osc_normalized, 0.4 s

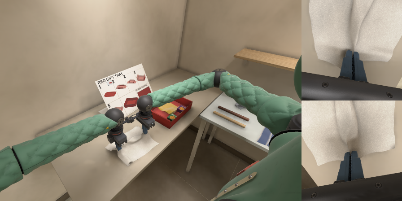R 644 -27 43, 0 -1 -100, 100 10 0, 2. L 632 151 44, -1 0 -100, -100 -9 1, 2. Base. Camera 150 326 701, 64 -50 -58, -60 -80 3

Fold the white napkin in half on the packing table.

[0.078, -0.012, 0.335, -0.002, 0.001, 0.041, 0.94, 0.041, -0.015, 0.338, -0.005, -0.005, 0.033, 0.93, 0.000, 0.000, 0.000]
